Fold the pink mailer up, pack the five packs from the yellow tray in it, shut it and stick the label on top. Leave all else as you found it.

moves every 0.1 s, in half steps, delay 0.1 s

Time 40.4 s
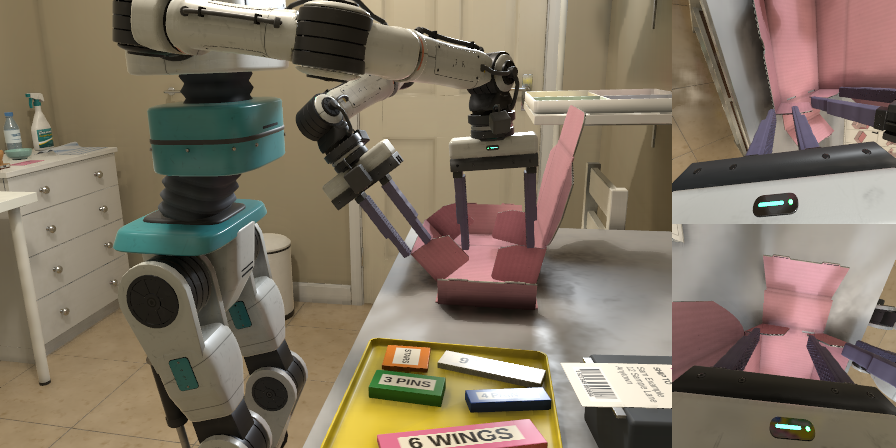C515 R563573476508600498403508525087e501494431 L533575484560579485576438480030e531502556

hold
hold
R490518502
R490518502501500507460
R490518502502500505460
R490518502502500505460
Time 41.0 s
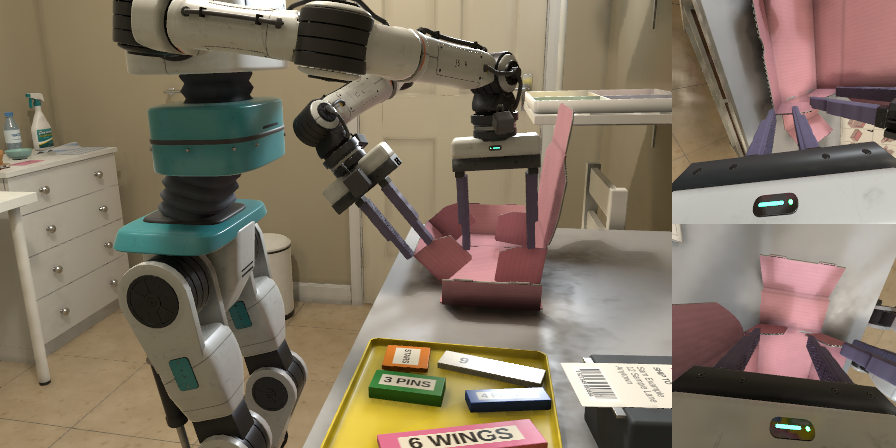C515 R563573476506600498403507525087e501494431 L534575484562577484574436480031e531502556

hold
R496516500500500504471
hold
hold
R490508502501500503500
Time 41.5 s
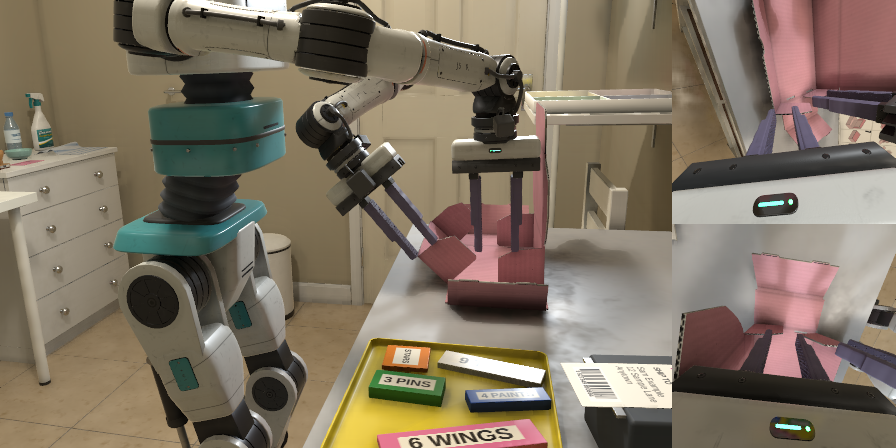C515 R563574476505600498403505525044e501495432 L535575484563576484573435480030e531502556

R483508504
R475508507499500502500
R468508508500500500500
R464508508500500500500
R460510511501500503500
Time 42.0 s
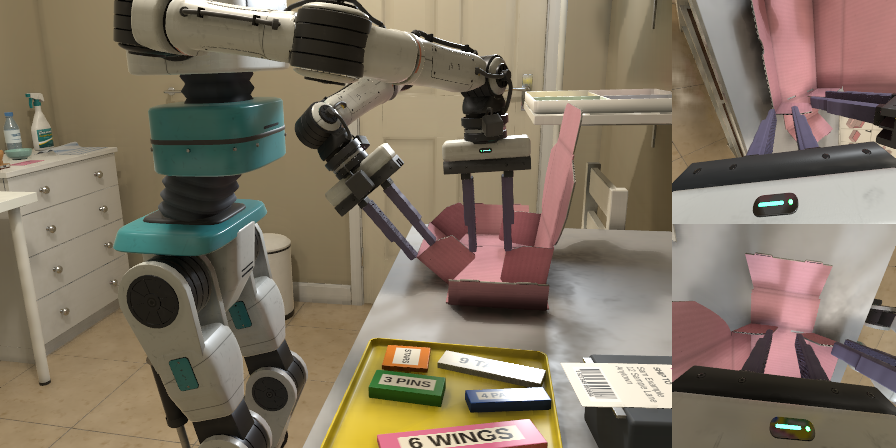C515 R560574477508600497404509525042e499495429 L535576484563576484573435480029e531502556

R460514513500500504500
R459518515502500505500 L522500499
L514488502
L501468507499496497500
L492450518495496502500
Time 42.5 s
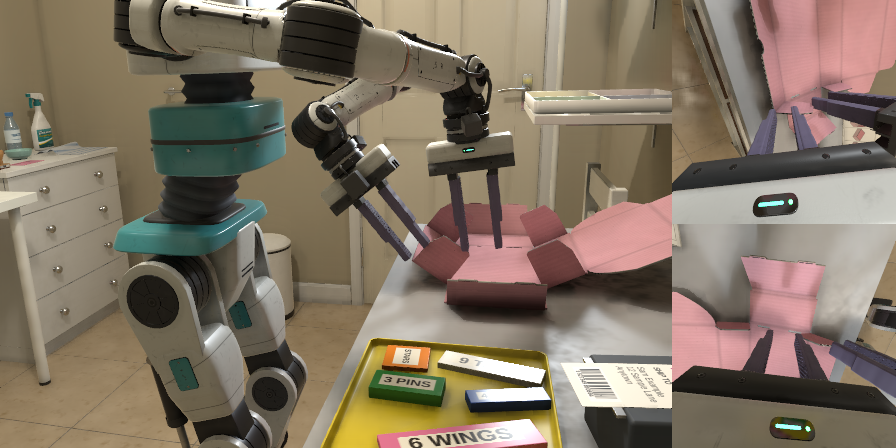C515 R557574477514599496404514525041e497495425 L532575484562577484574436479028e531502556

L474446535493496510500e521474533
L476446566487486516500e529476563
R495510502501500503500 L491450592480474520500
L511468605477462523500
L529488609477456523500
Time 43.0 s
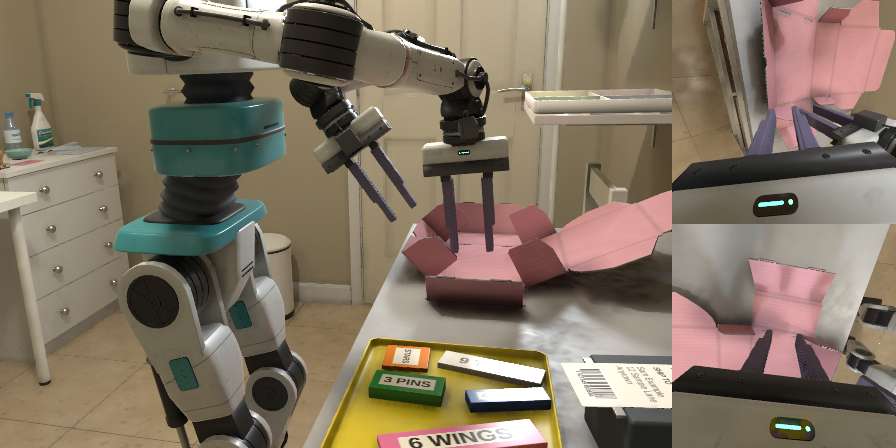C515 R553575478509600497404510525043e497495426 L528561498555581482582443494030e537497570

L537496610478452521500
L537496610476452520500
L539496611476452520500e472498649
L543496608478452521500e459490646
L550502605479452517500e446488636
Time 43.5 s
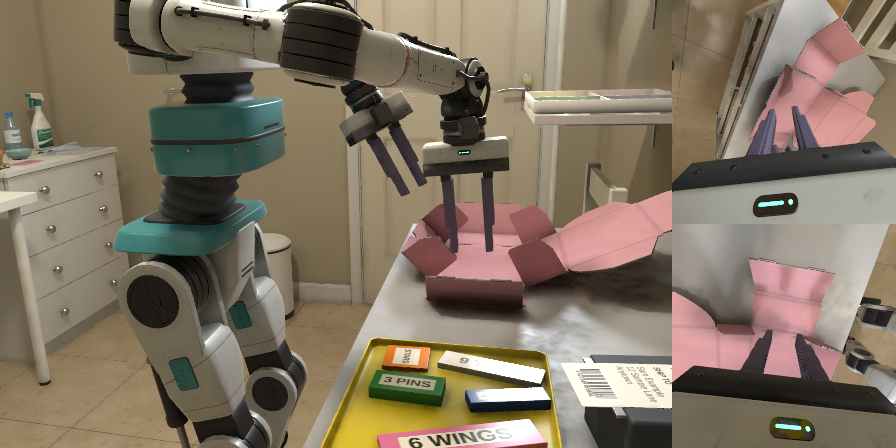C515 R553575478509600497404509525043e497495426 L538559528545588484583465543030e536499610

L558508603482454512500
L567512603483454508500
L571514603484454506500
L573516604482454505500
L572518601482454505500
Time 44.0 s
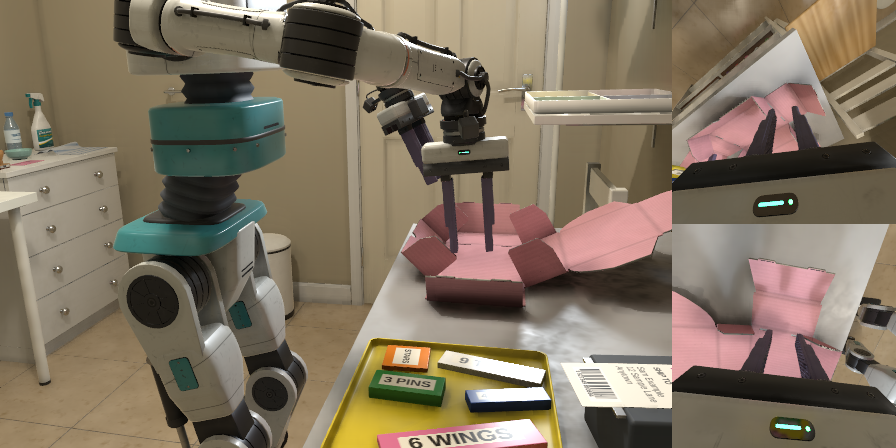C515 R553575478509600497404509525043e497495426 L556561560541590487555487582030e514495645

L572528595485456504500
L569542582488460503500
L553562549492474503500e494506504
L537572516497490501500
L520556498
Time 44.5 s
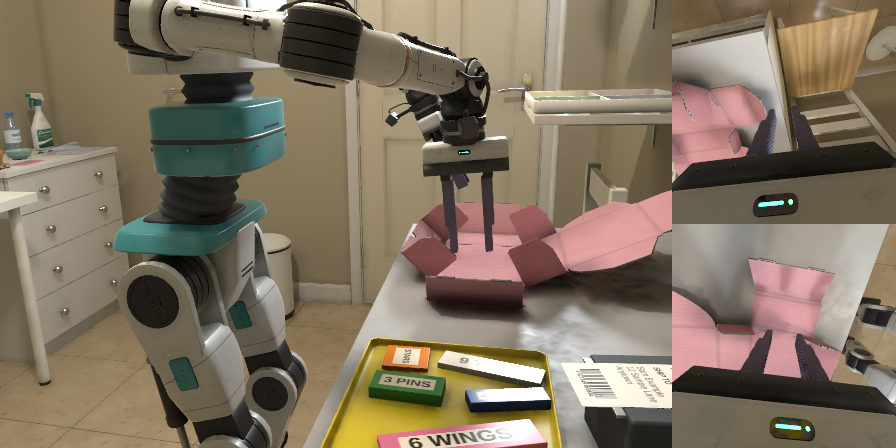C515 R553575478509600497404509525043e497495426 L572571579541591490526499597030e507495651

L508530497
L501510498
hold
hold
L501502498
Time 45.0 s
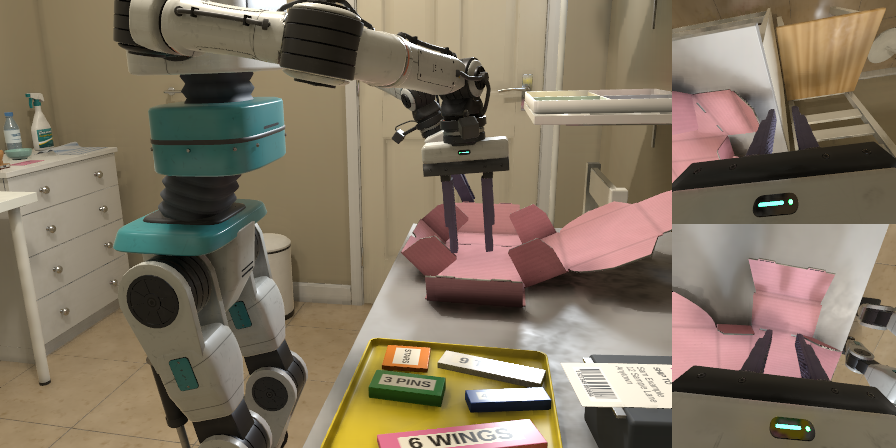C515 R553575478509600497404509525043e497495426 L575579579541590490525499597030e509498649

R498508504 L501496498
R499496502 L500468500500502500500
R497482501 L496436494500506500500
R500466500e502478496 L473426467506520501500
R503458499 L449432432513536499500
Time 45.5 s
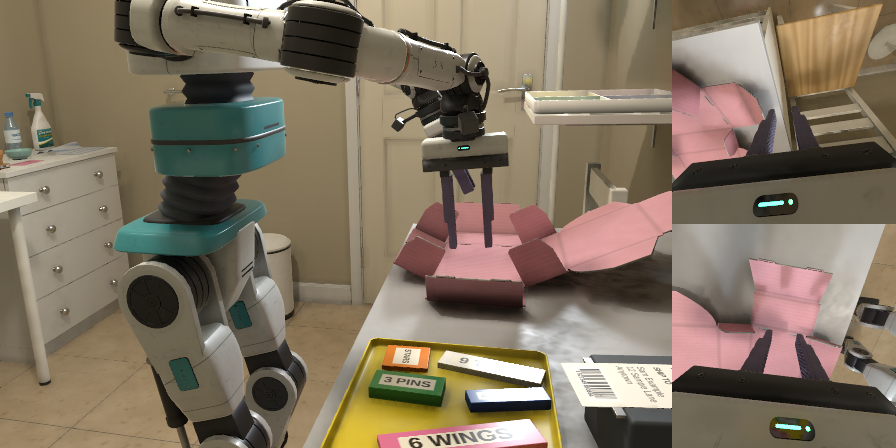C515 R553571479509600497404509525044e497493425 L572567576541591489532497595030e509494650

R508468497 L432454410516546498500
R517480496 L424476399518550499500e554504451
R530482496 L421486396518552499500e563504436
R541480492499502497500 L421486396518552499500e567506422
R549482488 L424488395519554497500e568506408
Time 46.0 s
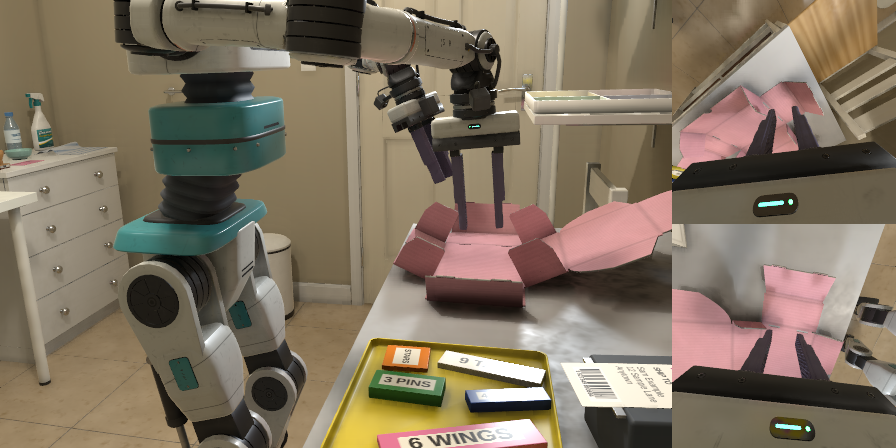C515 R558565477509600497404509525044e498490426 L554560552537592486568484572030e520495640

R553488488 L431492394519554495500
R555492489498502499500 L439500389522556494500
R552496490499502497500 L444506388524556491500
R543498490 L448506388523558488500
R532498492 L449506386522558490500e522486359
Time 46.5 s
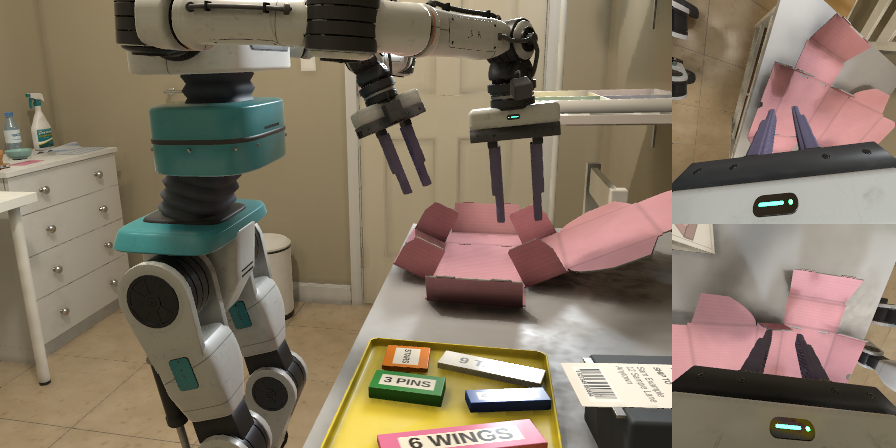C515 R572562474510599497404510527044e503489434 L536559522536592486592468523030e537496607

R519498495 L449508386522556490500
R510498498 L453514388521550492500
R504500500 L469526400517534496500
L487536418513518501500
L498530449507506503500
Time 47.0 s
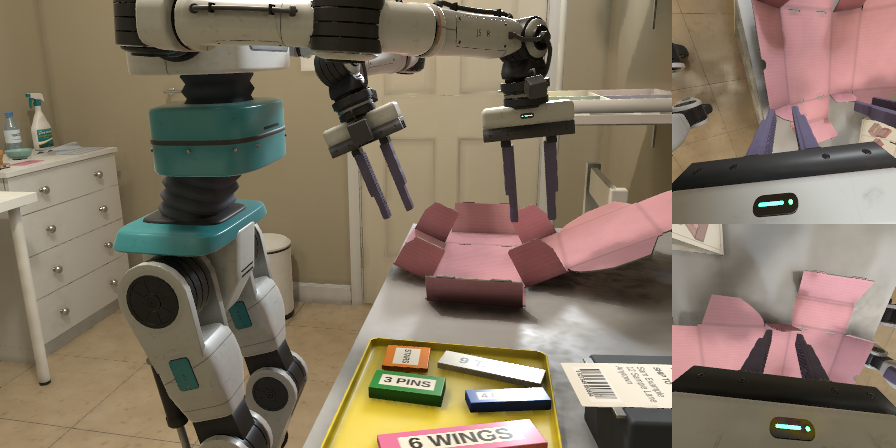C515 R576562473511599497404511527044e505489437 L526563493537592490589462476030e537494569

L501518477
hold
hold
L500500500
hold
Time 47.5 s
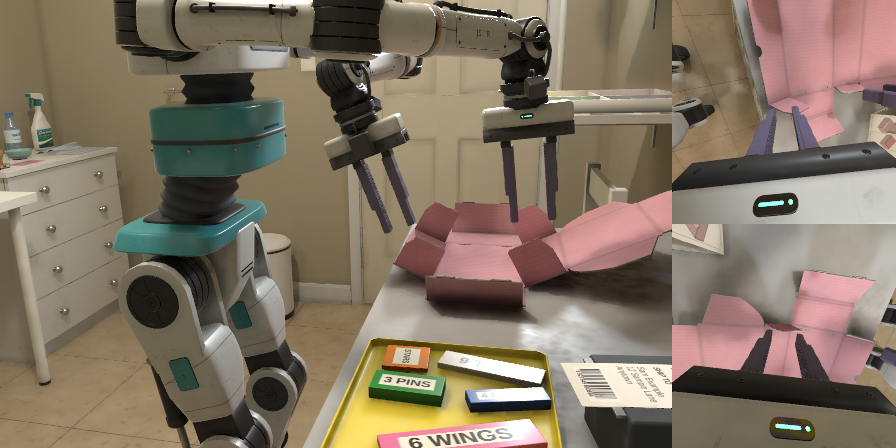C515 R576562474511599497404511527044e505489437 L526567488536593491589463474030e535496562

R500500500500500500540
R500500500500500500540
R500500500500500500540
R500500500500500500540
R500500500500500500540
R500500500500500500519
hold
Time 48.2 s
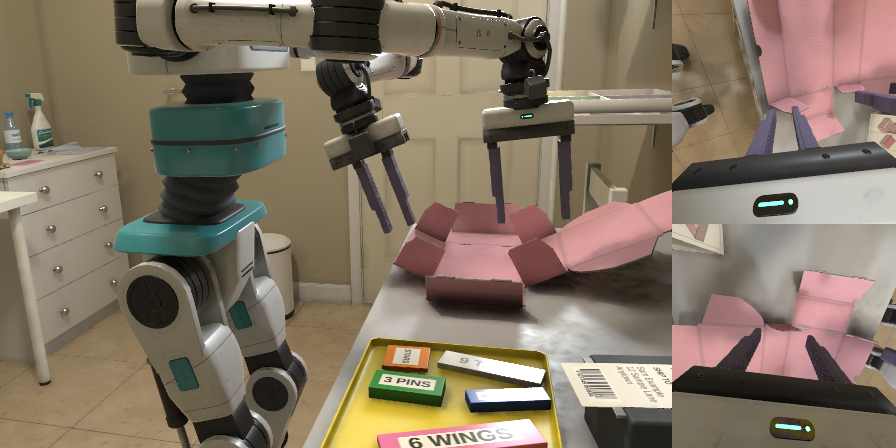C515 R576562474511599497404511527084e505489437 L526567488536593491589463474030e535496562

hold
hold
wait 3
R500504500 L500502500
R499532502 L498514499501500503500
R499560502 L497528501
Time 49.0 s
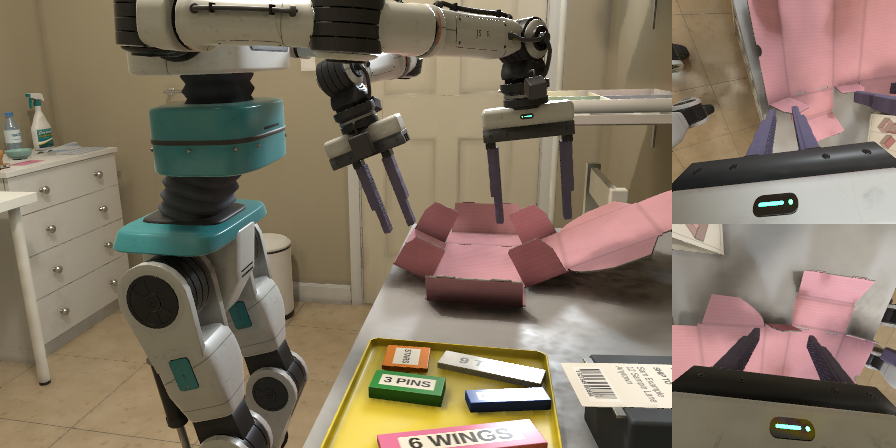C515 R576562474511599497404511527088e505489437 L526567488536593491589463474030e535496562

R499564502e500526509 L497530501501500503500
R497554503e499520506 L497524501501500503500
R487540505500500500500 L504520500500500500500
R477528508 L512520497499500497500
R478516506501500503500 L516518498500500496500
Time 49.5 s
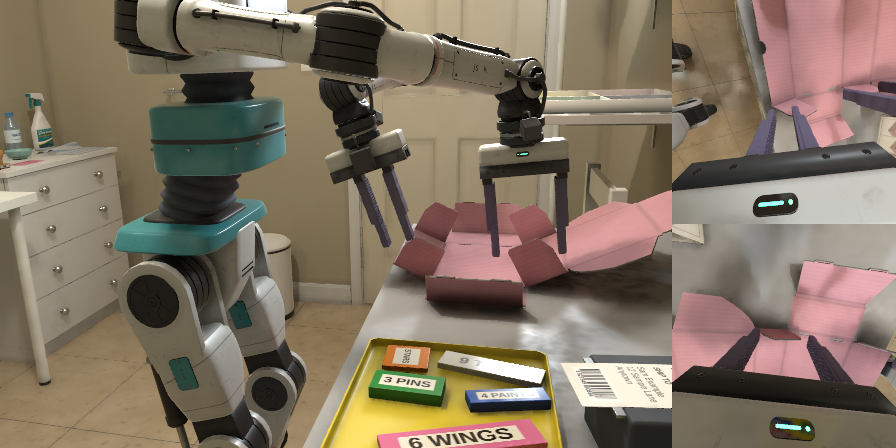C515 R575576475510599497404511526089e505495439 L525573488534594492590465474030e534500562

R483510504 L514510497498500495500
R487502505502500505500 L514502497497500492500
R484500506501500507500 L520500498497500488500
R484498506502500510500 L528502497497498486500
R482500505502500510500 L533504499497498486500
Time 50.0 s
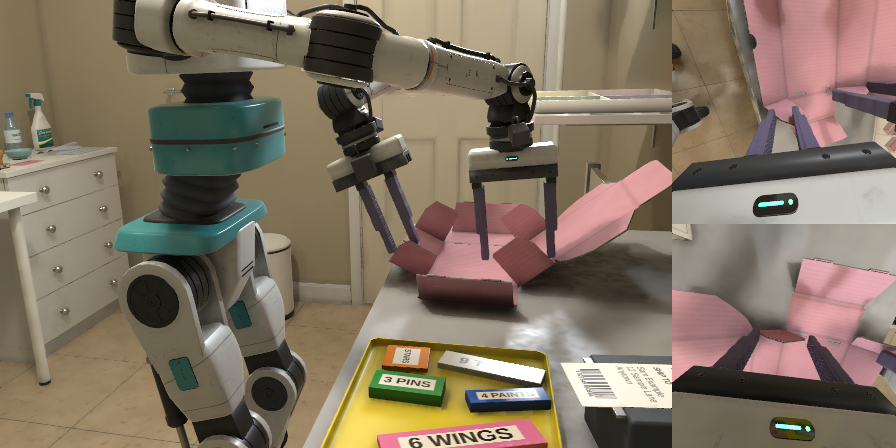C515 R571577476510599497404510527089e503496437 L528575487539592489588460474031e534500562

R482502505502500510500 L539508500496498483500
R482506505 L541512500497498481500
R485510504 L545516502498498480500
R488512503 L549522504498496480500e499502497
L547524503497496481500e498502495
